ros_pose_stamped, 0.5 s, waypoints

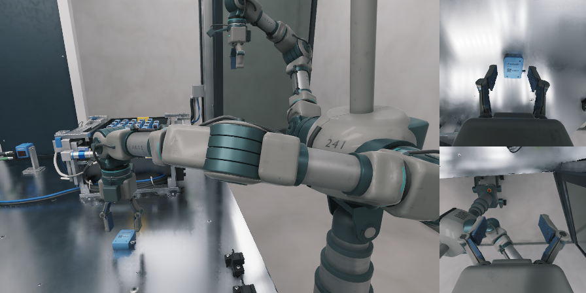R 266 -367 430, 0 0 -100, 0 -100 0, 96. L 628 -19 48, 0 0 -100, -99 16 0, 60. Base. Camera 465 558 413, -14 -95 -28, -99 15 -1
right_pose: {position: {x: 0.2660, y: -0.3668, z: 0.4304}, orientation: {x: -1.000, y: -0.001, z: 0.001, w: 0.001}}
right_gripper: {position: 0.0960}
left_pose: {position: {x: 0.6283, y: -0.0189, z: 0.0476}, orientation: {x: -0.649, y: 0.761, z: -0.002, w: 0.001}}
left_gripper: {position: 0.0600}
base: {forward: 0.0000, left: 0.0000, turn_left: 0.000}

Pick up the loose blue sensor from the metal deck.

right_pose: {position: {x: 0.2666, y: -0.3671, z: 0.4300}, orientation: {x: -1.000, y: -0.001, z: 0.000, w: -0.001}}
left_pose: {position: {x: 0.6280, y: -0.0209, z: 0.0176}, orientation: {x: -0.649, y: 0.761, z: -0.002, w: 0.001}}
base: {forward: 0.0000, left: -0.0006, turn_left: 0.000}
